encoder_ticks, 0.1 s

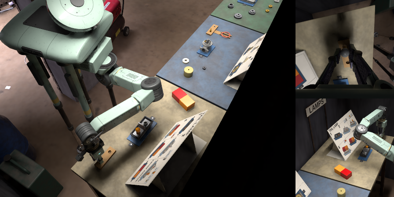R joints 15 110 81 103 69 94 -6, 390 -445 66, 0 0 -100, -91 42 0, 23. Torso joints 569. Base. Camera 827 -793 1180, -25 55 -80, 93 37 -4
2215,3298,2970,3224,2827,3114,1984,23,569,0,0,2048

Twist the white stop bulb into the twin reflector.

2214,3308,2957,3214,2816,3126,1990,19,569,0,0,2048
